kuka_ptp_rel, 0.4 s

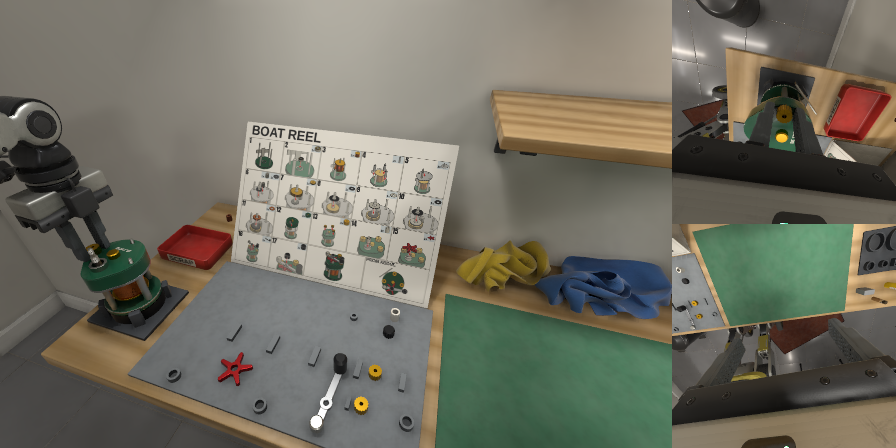R joints 131 64 -98 100 -66 115 -140, 370 -330 362, 0 0 -100, 0 -100 0, 110. L joints 108 72 -116 75 98 -84 85, 443 510 134, -1 0 -100, 99 -12 -1, 26. Torso joints 419. Base. Head 13 36. Camera 126 20 482, 79 18 -58, 23 -97 0

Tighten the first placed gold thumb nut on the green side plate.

R: PTP_REL {A1 0.10, A2 -0.16, A3 0.05, A4 -0.28, A5 0.07, A6 0.18, A7 -0.07}
L: PTP_REL {A1 1.08, A2 -0.11, A3 -1.29, A4 -0.04, A5 0.63, A6 0.24, A7 50.95}
SET_torso({t1 -1.6})
